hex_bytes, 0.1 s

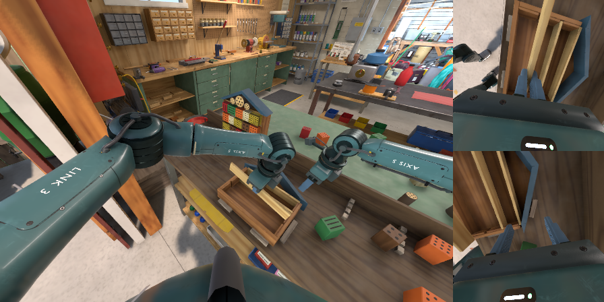R 293 455 367, -15 98 15, 74 1 68, 64. L 105 443 333, -10 98 17, 71 -5 70, 7. Base. Head 0 40. Camera 586, 0 64 77, 100 0 0

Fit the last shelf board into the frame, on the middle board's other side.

6F38627C67F07F980E6A57DE80587B800800800FEF800800800800800
